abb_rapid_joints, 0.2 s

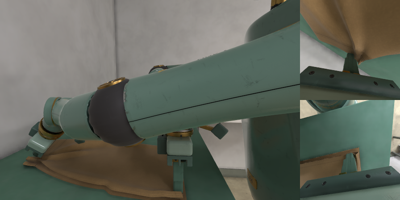R joints 99 -2 -99 109 -129 99 -103, 339 78 22, -1 3 -100, -9 100 3, 0. L joints 87 0 -78 41 62 -50 76, 785 2 28, 67 -24 -71, -7 92 -38, 0. Torso joints 205. Base. Camera 328 430 259, 20 -97 -12, -98 -20 -1
T_ROB_R: MoveAbsJ [98.7,-1.6,-98.8,109.3,-128.9,98.6,-103.4], vmax, fine, tool0;
T_ROB_R: g_MoveTo 0.0;
T_ROB_L: MoveAbsJ [87.3,0.1,-78.4,40.8,62.2,-50.1,76.1], vmax, fine, tool0;
T_ROB_L: g_MoveTo 0.0;
Set_torso [204.8];
Set_base [0.0,0.0,0.0];

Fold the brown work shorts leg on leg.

T_ROB_R: MoveAbsJ [98.7,-2.8,-98.7,107.9,-128.7,98.5,-103.5], vmax, fine, tool0;
T_ROB_L: MoveAbsJ [87.1,1.3,-78.3,42.4,62.1,-50.5,76.5], vmax, fine, tool0;
Set_base [0.0,0.1,0.0];
